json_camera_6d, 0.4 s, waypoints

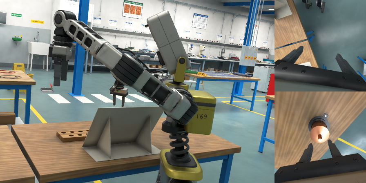R -126 86 2066, -6 92 38, -95 -17 26, 50. L -272 -42 1080, -12 98 18, 5 19 -98, 110. Base. Camera 637, 12 -98 -18
{"right": {"position": [-0.126, 0.086, 2.066], "rotation": [-0.299, 0.344, -0.890, -0.952, -0.167, 0.255], "gripper": 0.050}, "left": {"position": [-0.272, -0.042, 1.080], "rotation": [0.991, 0.111, 0.069, 0.047, 0.188, -0.981], "gripper": 0.110}, "base": [0.000, 0.000, 0.000]}

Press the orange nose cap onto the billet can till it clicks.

{"right": {"position": [-0.062, 0.060, 2.031], "rotation": [-0.287, 0.340, -0.895, -0.956, -0.166, 0.243], "gripper": 0.050}, "left": {"position": [-0.271, -0.042, 1.079], "rotation": [0.991, 0.111, 0.069, 0.047, 0.189, -0.981], "gripper": 0.110}, "base": [0.000, 0.000, 0.001]}
